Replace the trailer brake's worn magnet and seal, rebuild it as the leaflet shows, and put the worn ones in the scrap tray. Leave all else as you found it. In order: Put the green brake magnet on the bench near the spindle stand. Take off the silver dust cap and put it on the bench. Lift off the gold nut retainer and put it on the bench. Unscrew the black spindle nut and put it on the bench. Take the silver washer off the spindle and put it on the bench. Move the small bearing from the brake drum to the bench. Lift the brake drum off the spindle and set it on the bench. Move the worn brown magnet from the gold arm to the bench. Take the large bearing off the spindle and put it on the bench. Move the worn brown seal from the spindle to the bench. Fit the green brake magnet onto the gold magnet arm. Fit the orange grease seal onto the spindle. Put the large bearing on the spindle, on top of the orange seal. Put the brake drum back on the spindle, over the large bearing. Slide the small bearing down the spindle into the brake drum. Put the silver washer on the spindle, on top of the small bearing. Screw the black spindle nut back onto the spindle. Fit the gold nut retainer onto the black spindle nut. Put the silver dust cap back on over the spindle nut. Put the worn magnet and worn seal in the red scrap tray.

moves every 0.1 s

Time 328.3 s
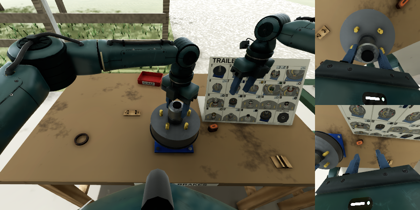C544 R577581352502600499596499527048e615526286 L517589336499600501571502429058e449530311 E500544

L499509500
L499508500
L499509500500500500500
L499510500
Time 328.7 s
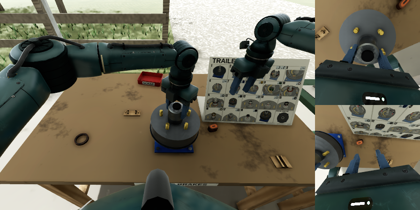C544 R577581352502600499596498528048e615527286 L517591336499600502570502429058e449531311 E500544

hold
L499506500
L500503500
L500500500
L500498500
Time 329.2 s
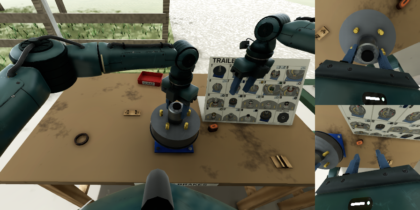C544 R577581352502600499596499528048e615526286 L517590336499600501570502429058e449531311 E500544

hold
hold
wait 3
R500500500500500500510 L500498500500501500515
R500501499 L500498500500502500512
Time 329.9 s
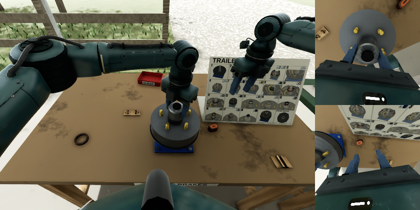C544 R577581352502600499596499527055e615526286 L517590336499600502570502428062e449531311 E500544

R497507498
R494515497 L500499500
R489527495 L500492500e500491499
R485537493 L498483499500499500500
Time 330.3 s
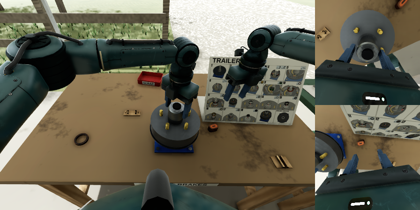C544 R574589350502600499596498528058e615529286 L517587336499600502569502428070e449529311 E500544

R483544490 L495471498500498501500
R482547489 L488464498500497501500
R484546492e495515506 L470473498500495500500
R487541496e492512508 L451489497499493500500
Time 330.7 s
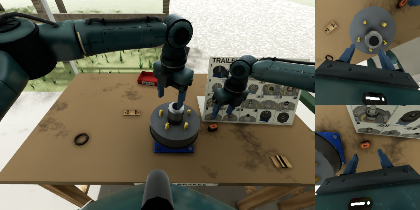C544 R567609347502600498596499527058e613536289 L508575335499600502574502432070e442522310 E500544

R492528498 L443500498499492500500
R497516499 L444503498500492500500e447499489
R500508500 L446502497500492500500e450498486
R501505500 L446501498499492500500e455500484
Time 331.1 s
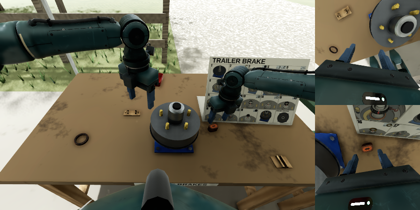C544 R565616346502600499596499528058e612539290 L484576334499600501581502442070e419522306 E500544

L445500499499492501500e455502480
L444498499500492501500e456503477
L444499499500491500500e459503475
L445501499499491500500e462503473
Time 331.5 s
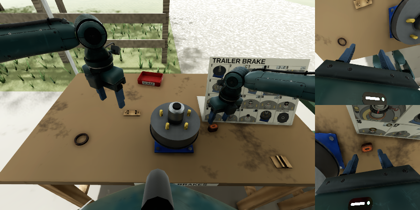C544 R566616346502600499596499527058e612539290 L460576333499600501588501453070e400523296 E500544

L445502497499492501500e465503471
L445501496500492501500
L445500497500492500500
L444500498500492500500
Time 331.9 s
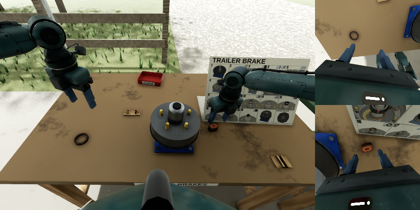C544 R566616346502600499596499527058e612539290 L439576332499600501593501462070e385525283 E500544

L446500499500492501500
L452501500500493501500
L465501499500495500500
L478501498500497500500
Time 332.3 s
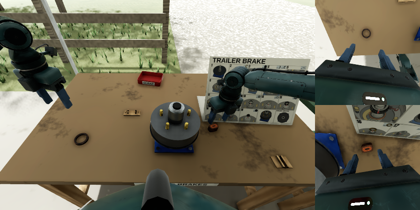C544 R566616346502600499596499527058e612539290 L418576331499600501596501472070e377528272 E500544

L490500499
L497500500500499501500
Le501496501
hold
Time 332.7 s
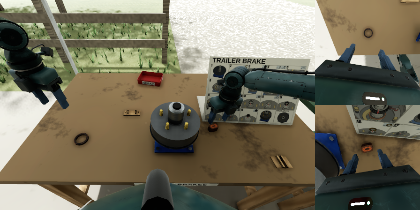C544 R566616346502600499596499527058e612539290 L416576331498600501596502474070e376528270 E500544

hold
R499508500
R499516501500499499500
R500524502
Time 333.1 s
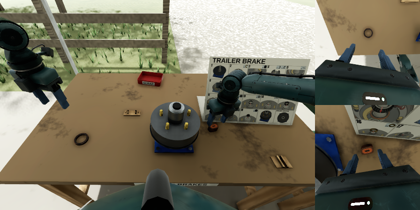C544 R565621347503600499596498528058e611541291 L416576331498600501596502474070e376528270 E500544

R500526502
R500522500
R500514499
hold
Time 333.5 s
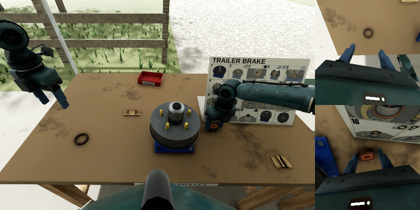C544 R565629347503600499596498528058e609545292 L416576331498600501596502474070e376528270 E500544

hold
R500500500
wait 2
R500500500500500500472 L500508500500500500505
L501519500
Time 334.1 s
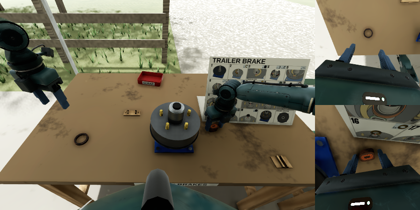C544 R565629347503600499596498528054e609545292 L416577331498600501596502474070e376528270 E500544

L501534500
L502546500500500500497
L501553499
R500499500 L501554498e502513504
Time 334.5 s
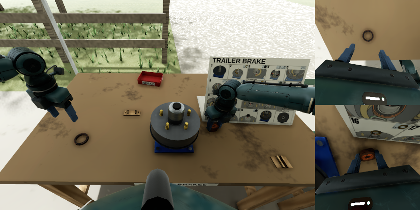C544 R565629347503600499596498528041e609545292 L417593331498600500596502474072e377534271 E500544

R500493500 L500551499e503512505
R500485499 L499546501e504511507
R500473499 L499534500e503509505
R500463498 L501520499e502506503
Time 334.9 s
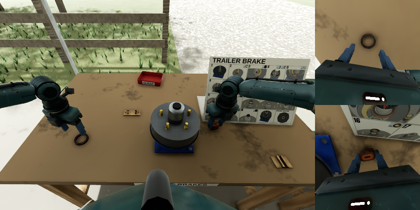C544 R566623346503600499596498528041e611542290 L417615331498600500596502474072e378538274 E500544

R499457492 L501510500e501506501
R499454486 L501505501e502503503
R498453481
R498453478
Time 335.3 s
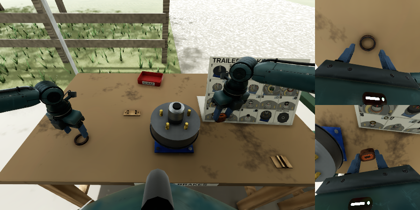C544 R565603341503600499596498528041e616534286 L417618331498600501596502474072e379540275 E500544

R497453478
R495452479e508480488
R495451480 L500500500
R495451480500501500500
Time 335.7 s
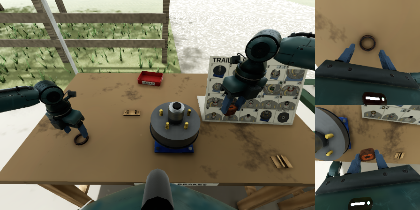C544 R563582332503600499596497528041e620526280 L417618331498600501596502474072e379540275 E500544

R496452480
R498452481
R498455482
R499460483e501484493
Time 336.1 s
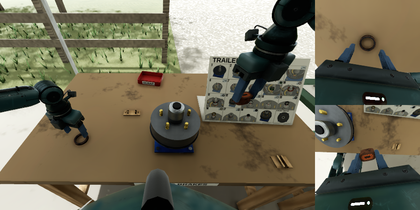C544 R562562323503600500596498528041e621520277 L417618331498600501596502474072e379540275 E500544

R499472488e500487495
R499483493
R499492497
R499495499
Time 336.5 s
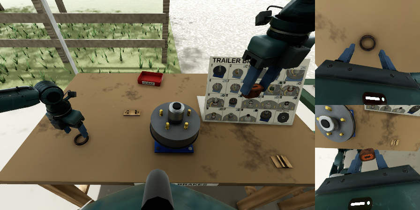C544 R562554320503600499596498527041e621516275 L417618331498600501596502474072e379540275 E500544

hold
hold
hold
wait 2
L500507500
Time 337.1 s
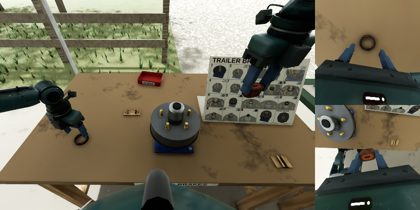C544 R562553320503600499596498527041e621516275 L417618331498600501596502474072e379540275 E500544

L501514501
L501520500
L500520500
L500517500
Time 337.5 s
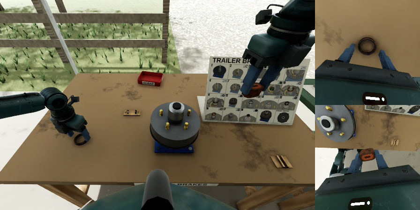C544 R562553320503600499596498527041e621516275 L418625331498600501596502474072e380543276 E500544

L500511500
L500506500
hold
hold
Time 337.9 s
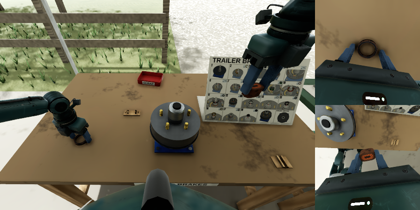C544 R562553320503600499596498527041e621516275 L418629331498600501596502474072e380544277 E500544

hold
hold
L500500500500501500476
L500500500500502500500
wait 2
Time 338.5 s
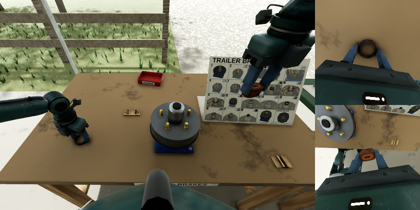C544 R562553320503600499596498527041e621516275 L418629331498600501596502472056e380544277 E500544

hold
L500499500
L500493500
L500484499500498500500
L500472499
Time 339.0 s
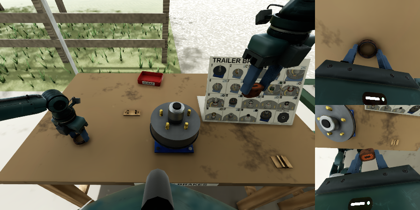C544 R562553320503600499596498527041e621516275 L418625331498600501596502473056e380543276 E500544

L502463500
L507457497e495483494
L512454493e496483496
L516453492499500500500e499484498
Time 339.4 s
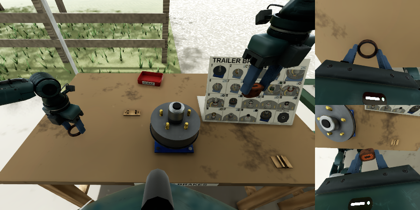C544 R562553320503600499596498527041e621516275 L420608330498600501596502474056e378537273 E500544

L518454493
L517453492
L517452491
L517452490
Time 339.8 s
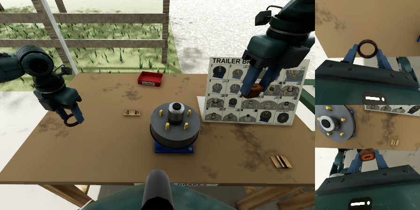C544 R562554320503600499596498527041e621516275 L428587326498600501596502474056e378531273 E500544

L518453490
L518451490e506480505
L518450489e507478505
L517453488e507481505
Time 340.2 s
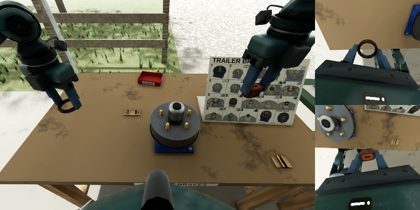C544 R562553320503600499596498527041e621516275 L436565321498600501596502474056e380523275 E500544

L515458490e508483506
L510471494e507487505
L506484498e504493503
L502492499e502496501
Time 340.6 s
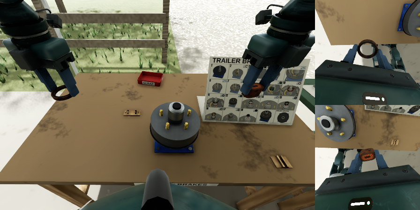C544 R562553320503600499596498527041e621516275 L440552318498600500596502474056e383517277 E500544

L501496500
L501498500
hold
hold
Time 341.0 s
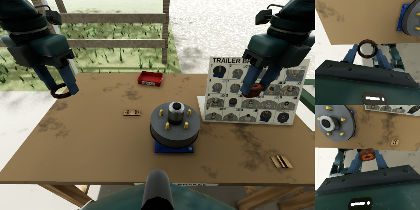C544 R562553320503600499596498527041e621516275 L441551318498600500596502474056e383516277 E500544

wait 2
B500501501
B500503503
B499506507
B499509511
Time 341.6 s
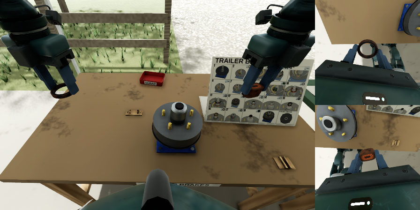C544 R562553320503600499596498527041e621516275 L441551318498600500596502474056e384516278 E500544

R499499500 B498512515
B498515518
B497517521
B497520525
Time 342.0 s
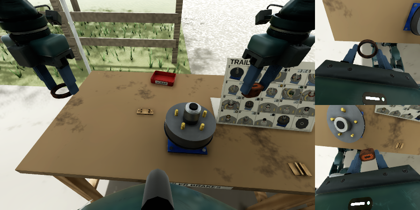C544 R562553320503600499596498527041e622516274 L441551318498600500596502474056e385516279 E500544

B496523528
B496526531
B496528534
B495529537
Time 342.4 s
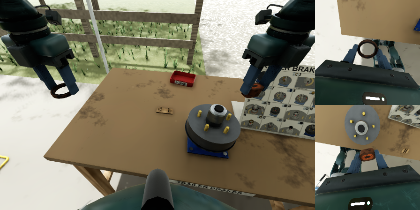C544 R562553320503600499596498527041e623516274 L441551318498600500596502474056e386516279 E500544

B495531539
B494533541
B494535542
B494536544
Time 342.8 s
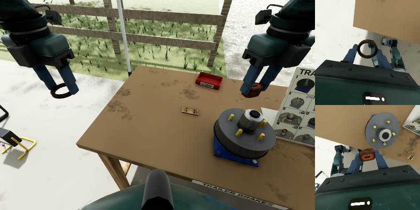C544 R562553320503600499596498527041e624516274 L441551318498600500596502474056e386516279 E500544

B494538546
B493538547
B493539547
B493539548
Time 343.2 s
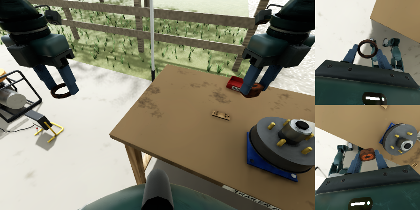C544 R562553320503600499596498527041e624516274 L441551318498600500596502474056e387516280 E500544

B493539549
B493539549
B494539548
B494539547
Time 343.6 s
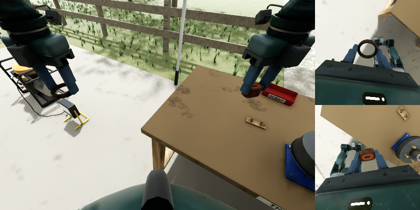C544 R562553320503600499596498527041e624516274 L441551318498600500596502474056e387516280 E500544

B493538546
B493536544
B494535543
B495534542
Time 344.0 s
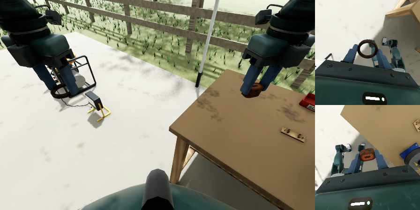C544 R562553320503600499596498527041e624516274 L441551318498600500596502474056e386516279 E500544

B495532540
B495530537
B495528534
B496526532
